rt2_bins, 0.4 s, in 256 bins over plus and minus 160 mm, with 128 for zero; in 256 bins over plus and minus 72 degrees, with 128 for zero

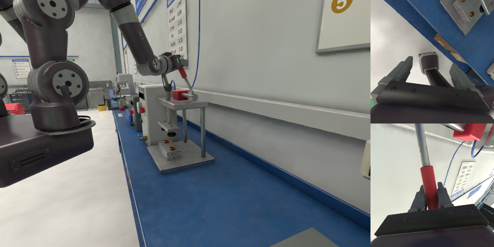R 553 -297 506, 99 -12 4, 13 95 -29, 28. L 373 223 390, 18 -29 -94, -26 -94 23, 94. Camera -250 -650 465, 89 39 -25, 39 -92 -4

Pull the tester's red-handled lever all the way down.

0 103 152 101 99 124 128 255 128 127 128 128 128 128 0
